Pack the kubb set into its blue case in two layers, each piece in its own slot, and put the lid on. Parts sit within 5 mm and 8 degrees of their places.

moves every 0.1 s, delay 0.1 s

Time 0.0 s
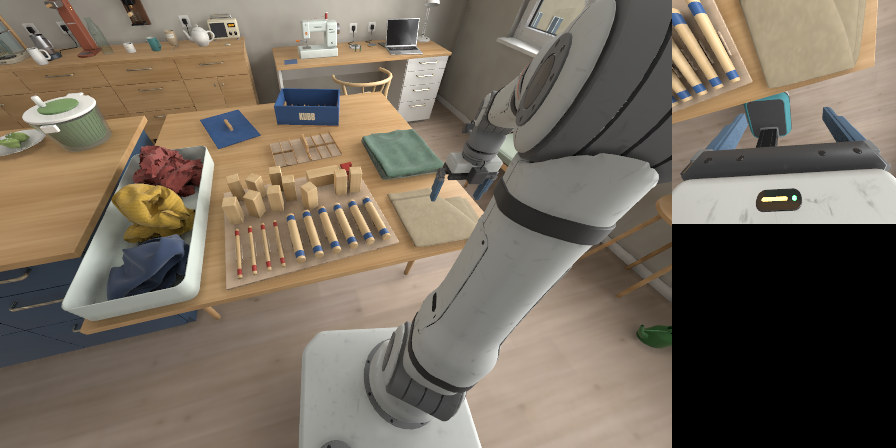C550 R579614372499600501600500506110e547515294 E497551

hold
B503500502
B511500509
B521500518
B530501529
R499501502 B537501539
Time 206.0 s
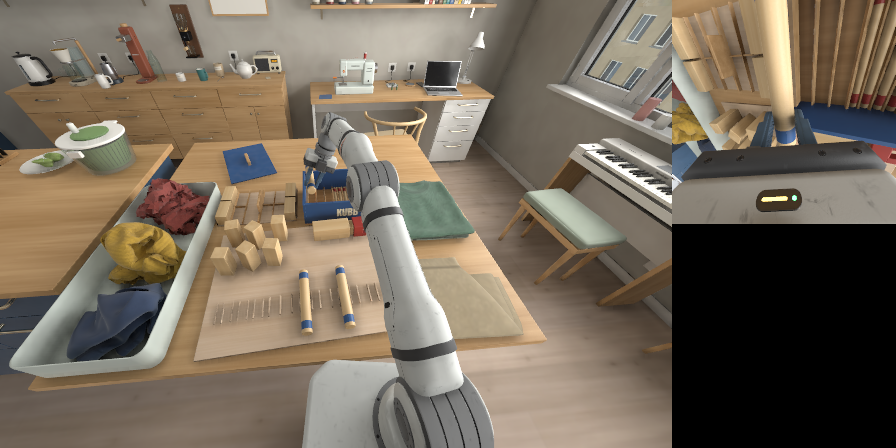C545 R473635436461591484591541510029e519575355 E503546

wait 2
R501511500
R501523500
R501534500
R500538500
R500537499
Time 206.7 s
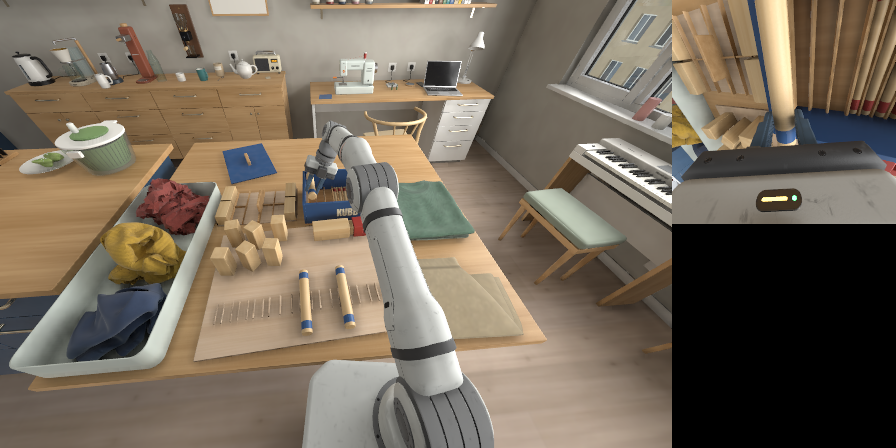C545 R473644436461591484591541510029e519577356 E503546

R500533499
R500527499
R500520500
R500515500
R500512500
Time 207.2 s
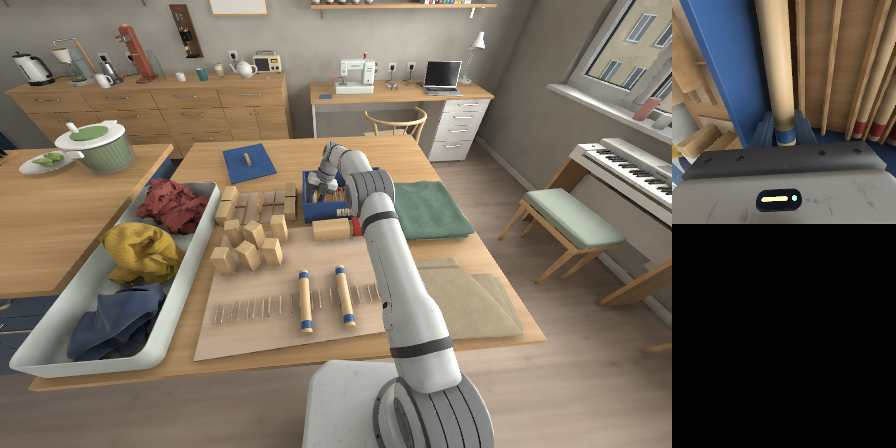C545 R473660436461591485591541509029e518582358 E503546

R500507500
R500503499
hold
hold
hold
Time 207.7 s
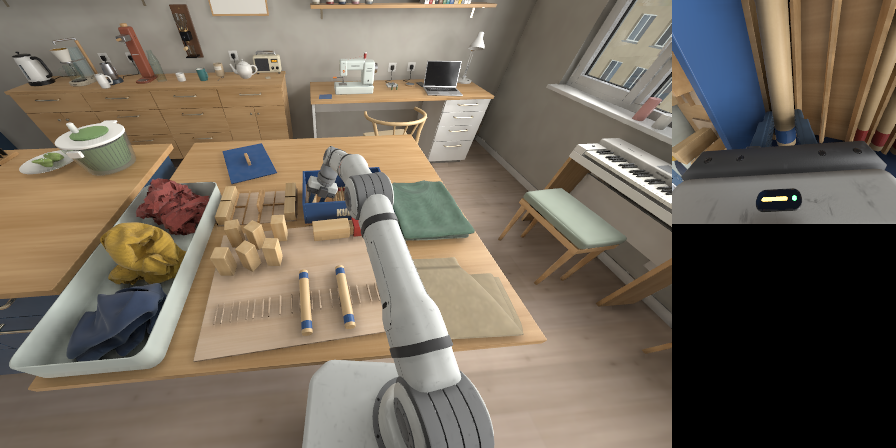C545 R473664436461591485591541509029e518584358 E503546

R500500500500500499515
R500500500500500499506
hold
hold
R500492499
R500478499
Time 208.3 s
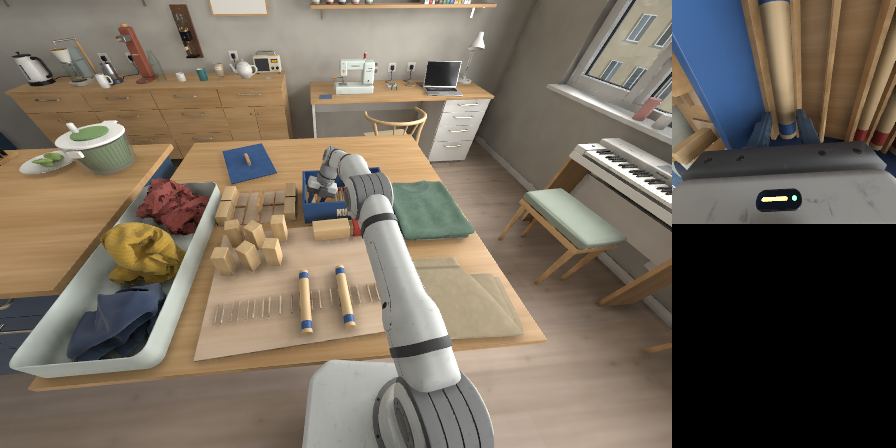C545 R473664436461591485591540509035e518584359 E503546

R500462500
R500452500500499500500
R500450495503492500500
R500451487507481500500
R500458477510473499517
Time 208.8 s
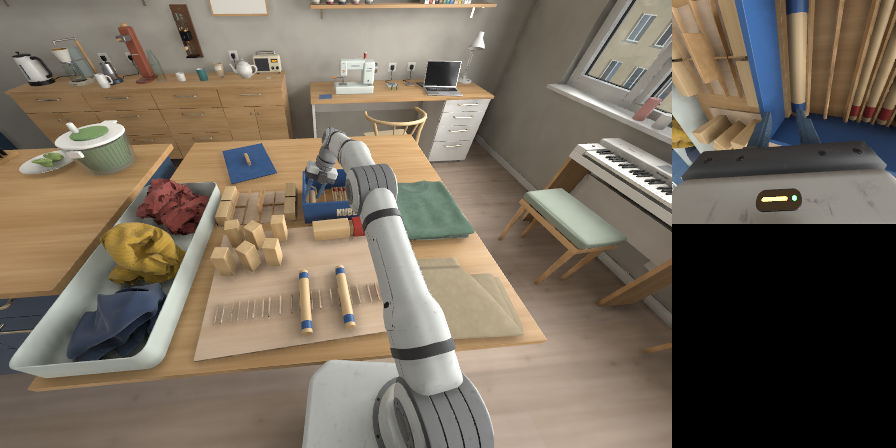C545 R473645435462591485591540514035e518575355 E503546

R499469469511470499500
R499480465511469499500
R500487464511469499500
R500492464510469499500
R500495465509469498500
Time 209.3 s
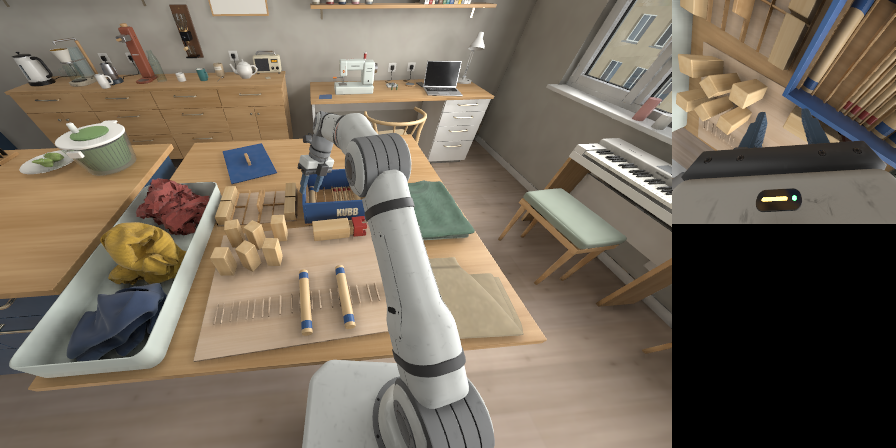C545 R473630420471595486569531566052e517552341 E503546

R500497467508469498500
R500498469508469499500
R500499469507469499500
R499500469507468499500
R499501470507468499500
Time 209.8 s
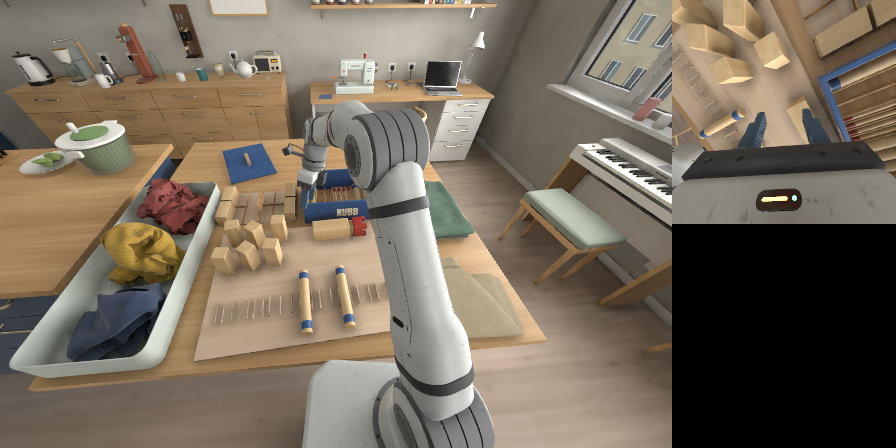C545 R473628402480597488521516597052e517539328 E503546

R500501470506468499500
R500502471506468498500
R499504471506468499500
R500505471505468499500
R500506471504468499500
